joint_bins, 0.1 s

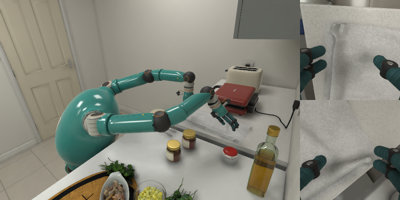R joints 118 52 -70 58 -110 75 -73, 779 -238 68, 54 -10 -83, 21 -94 26, 70, tips 0 -44 144, 12 43 145, -12 43 145. L joints 135 24 -91 42 -67 94 91, 617 -23 57, 0 0 -100, 71 71 0, 70, tips 0 44 144, 12 -44 145, -12 -43 145. Torso joints 373. Camera 304 -970 614, 6 90 -43, 99 -10 -7

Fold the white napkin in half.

128 127 129 128 127 130 148 142 128 128 128 128 128 128 128 128 128 128 126 128 124 128 128 126 141 128 128 128 128 128 128 128 128 128 128
